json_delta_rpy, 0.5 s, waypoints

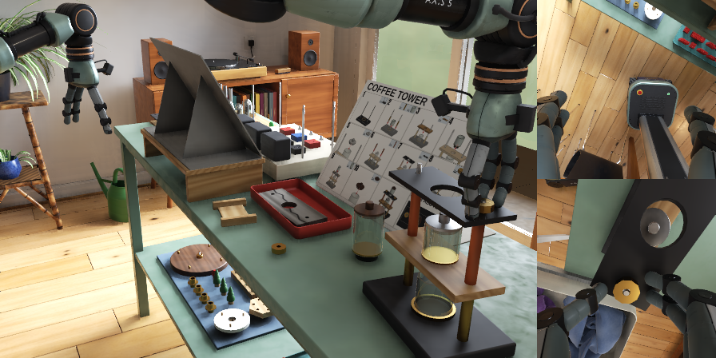R 384 -682 243, 0 0 -100, 100 -4 0, 42, tips 0 -30 146, 12 28 147, -12 29 147. L 389 238 193, 0 0 -100, 0 -100 0, 126, tips 0 75 145, 12 -74 147, -12 -74 147. Base. Camera -304 -889 525, 72 60 -36, 64 -77 0

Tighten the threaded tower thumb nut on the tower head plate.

{"right": {"position": {"x": 1.1, "y": -0.4, "z": -0.3}, "rotation": {"roll": 0.2, "pitch": -0.1, "yaw": 62.6}, "thumb": {"thumb_x": 0.0, "thumb_y": 0.0, "thumb_z": 0.1}, "index": {"index_x": 0.0, "index_y": 0.6, "index_z": 0.3}, "middle": {"middle_x": 0.0, "middle_y": -0.2, "middle_z": 0.0}}, "left": {"rotation": {"roll": -0.1, "pitch": 0.0, "yaw": 0.0}}}
